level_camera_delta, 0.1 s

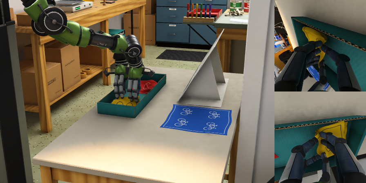R -19 582 1552, -6 98 -17, -32 -18 -93, 0, tips 0 -10 147, 12 6 148, -12 7 148. L -83 580 1577, -6 72 -69, 25 68 69, 0, tips 0 10 145, 12 -3 146, -12 -4 147. Base. Camera 621, 0 34 94, 100 1 0

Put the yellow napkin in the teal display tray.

R502508507499500500500t500511495i500490496m500491497 L502508507499499500500t500492497i500506498m500507497 B500500500
